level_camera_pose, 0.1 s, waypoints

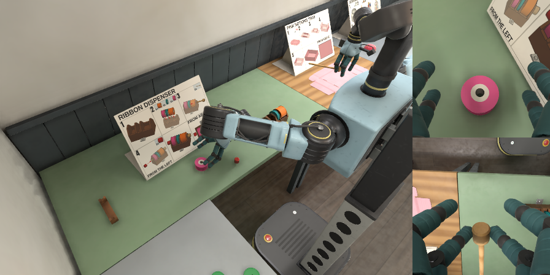R 597 634 1023, 0 100 0, -76 0 -65, 48, tips 19 -33 131, 19 32 131, -19 16 134, -19 -17 134. L -22 845 719, -76 57 -33, -39 0 92, 99, tips 19 58 131, 19 -57 131, -19 -57 131, -19 58 131. Base. Camera 922, -1 72 69, 100 1 0
R649659506500600500424500435048t500500500i500500500m500500500r500500500 L495711430424557467461500592099t500500500i500500500m500500500r500500500 B500500500

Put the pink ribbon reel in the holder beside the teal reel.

R649659506500600500424500435049m500488496r500513496 L493713429423555467461500592099t500501500i500499500m500499499
